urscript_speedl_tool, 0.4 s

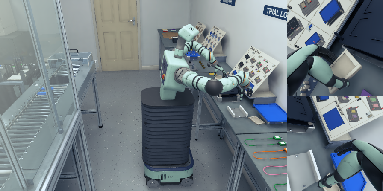R 670 735 1328, 0 100 1, 84 -1 54, 76, tips 13 -5 104, 18 83 105, 3 84 105. L 639 782 1789, 2 100 0, -96 2 28, 53, tips 13 -5 105, 18 -70 105, 3 -71 105. Base. Camera 877, -1 47 88, 100 3 0

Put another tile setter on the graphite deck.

speedl(in_tool([0.000, 0.000, 0.000, 0.00, 0.00, 0.00]), a=5) # right
rq_move(15) # right
set_thumb([0.000, 0.000, 0.000]) # right
set_index([0.000, 0.000, 0.000]) # right
set_middle([0.000, 0.000, 0.000]) # right
speedl(in_tool([0.104, -0.006, -0.054, 0.00, 0.03, 1.14]), a=5) # left
rq_move(133) # left
set_thumb([0.000, 0.000, 0.000]) # left
set_index([0.000, 0.000, 0.000]) # left
set_middle([0.000, 0.000, 0.000]) # left
set_base([0.000, 0.000, 0.000])
